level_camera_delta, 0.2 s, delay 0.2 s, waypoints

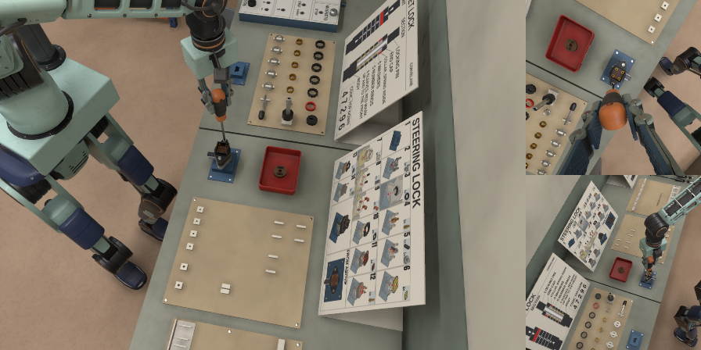R -103 722 598, 0 100 1, -84 1 -55, 31. Base. Camera 1768, 0 87 49, 100 0 0

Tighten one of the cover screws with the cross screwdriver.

R499502500499559501491 B500500500
